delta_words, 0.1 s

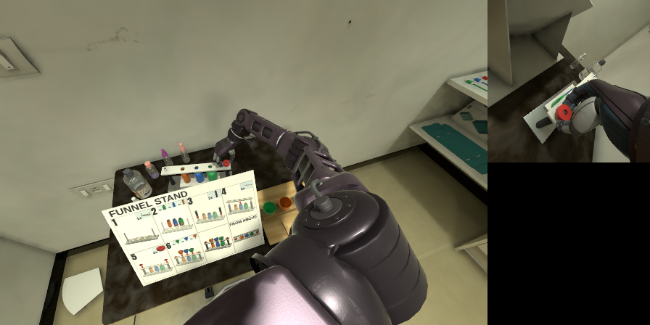R -72 610 469, 0 100 0, -93 0 -37, 24, tips 13 20 105, 20 57 105, 5 56 105, -8 34 55, -18 33 50. Base. Head -42 52. Camera 741, 0 79 61, 100 0 0

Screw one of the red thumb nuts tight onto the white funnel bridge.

R right 1 cw 20 close 19t502522493i499490497m500492497r500500498l501500498 B500500500 E500500
